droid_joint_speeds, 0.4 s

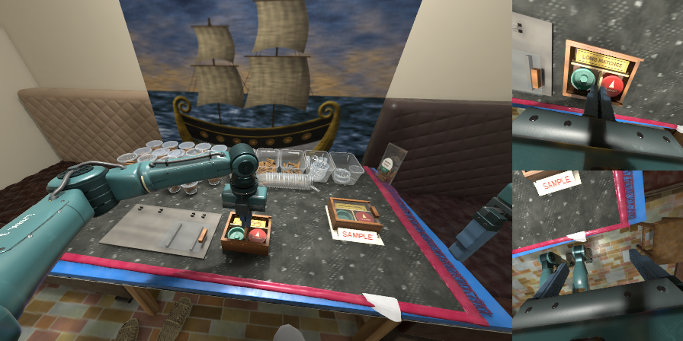R joints 89 79 -63 124 -75 111 -132, 327 -336 236, 0 0 -100, 0 -100 0, 110. L joints 80 29 -82 97 82 -93 68, 459 94 83, -1 -1 -100, 1 -100 1, 3. Torso joints 254. Base. Camera 117 13 496, 82 13 -55, 15 -99 0

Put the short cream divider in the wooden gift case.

[0.00, 0.00, 0.00, 0.00, 0.00, 0.00, 0.00, 0.00, -0.04, 0.00, -0.03, 0.02, -0.04, 0.02, 0.02, 1.00, 0.000, 0.000, 0.000, 0.000]
